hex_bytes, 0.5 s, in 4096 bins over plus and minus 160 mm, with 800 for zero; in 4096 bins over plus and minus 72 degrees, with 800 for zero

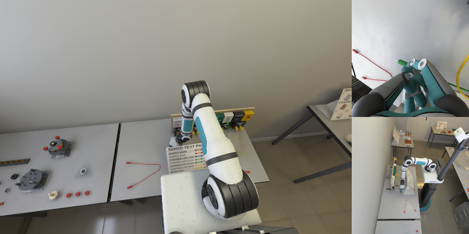R -43 1023 457, -44 90 2, 70 36 -62, 20, tips 0 32 85, 3 -4 142, -6 -10 125, -8 5 145, 18 6 101. Base. Camera 1875, 0 80 60, 100 0 0

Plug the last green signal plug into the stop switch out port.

77B65C251831814850DA4800800800800800800800800800800800800800800800800800800
